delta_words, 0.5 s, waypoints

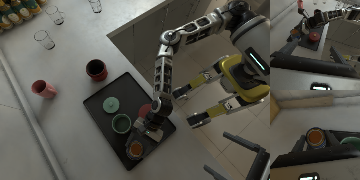R 2 586 -35, -44 57 -70, -84 0 54, 68. L 243 427 -33, -64 55 53, 67 7 74, 110. Camera 1505, 0 94 35, 100 1 0

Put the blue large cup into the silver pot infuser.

R left 3 down 31 near 8 tipaway 7 tipright 4 close 10 L right 0
